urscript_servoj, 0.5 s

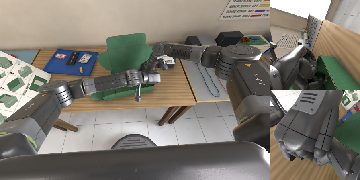R joints 79 26 -102 69 107 -58 -63, 508 -121 826, 4 -26 -97, -13 96 -26, 9, tips 15 30 123, 16 64 124, 7 44 67, -10 42 59, -22 41 54. L joints 59 14 -86 92 32 -36 -12, 464 -140 859, 57 -13 -81, 6 99 -12, 0, tips 18 -41 105, 19 -50 106, 6 -45 63, -10 -43 56, -22 -42 51. Torso joints 329. Base. Head -3 58. Camera 67 -4 1405, 52 -3 -85, -6 -100 0
servoj([1.3868, 0.4601, -1.7810, 1.1963, 1.8632, -1.0205, -1.0926]) # right
rq_move(230) # right
set_thumb([0.015, 0.030, 0.123]) # right
set_index([0.016, 0.064, 0.124]) # right
set_middle([0.007, 0.044, 0.067]) # right
set_ring([-0.010, 0.042, 0.059]) # right
set_little([-0.022, 0.041, 0.054]) # right
servoj([1.0230, 0.2387, -1.4971, 1.5981, 0.5609, -0.6328, -0.2082]) # left
rq_move(255) # left
set_thumb([0.018, -0.041, 0.105]) # left
set_index([0.019, -0.050, 0.106]) # left
set_middle([0.006, -0.045, 0.063]) # left
set_ring([-0.010, -0.043, 0.056]) # left
set_little([-0.022, -0.042, 0.051]) # left
set_torso([0.329])
set_base([0.000, 0.000, 0.0000])
set_head([-0.0607, 1.0068])

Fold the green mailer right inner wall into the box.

servoj([1.3934, 0.4472, -1.7998, 1.1956, 1.8383, -1.0226, -1.0594]) # right
rq_move(255) # right
set_thumb([0.018, 0.056, 0.114]) # right
set_index([0.018, 0.046, 0.118]) # right
set_middle([0.007, 0.044, 0.066]) # right
set_ring([-0.010, 0.043, 0.058]) # right
set_little([-0.021, 0.041, 0.053]) # right
servoj([1.0068, 0.2331, -1.5061, 1.5750, 0.5470, -0.6233, -0.2092]) # left
set_thumb([0.020, -0.058, 0.093]) # left
set_index([0.023, -0.034, 0.095]) # left
set_ring([-0.010, -0.043, 0.055]) # left
set_little([-0.021, -0.042, 0.051]) # left
set_base([0.000, 0.000, 0.0003])
